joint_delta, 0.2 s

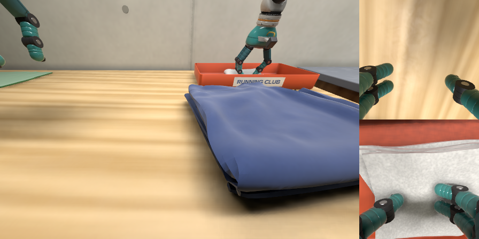R joints 109 46 -93 41 -75 69 109, 717 -261 34, 17 3 -99, 1 100 3, 36, tips 0 -27 145, 12 26 146, -12 26 146. L joints 94 86 -58 124 105 -90 -113, 406 244 133, -5 -8 -100, 99 10 -6, 62, tips 0 40 146, 12 -39 147, -12 -39 147. Torso joints 405. Base. Head 0 32. Camera 188 0 154, 85 0 -53, 0 -100 0

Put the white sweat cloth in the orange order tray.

R498503501499501500492501t500499500i500500500m500500500 L500499500500500500500501t500500500i500500500m500499500
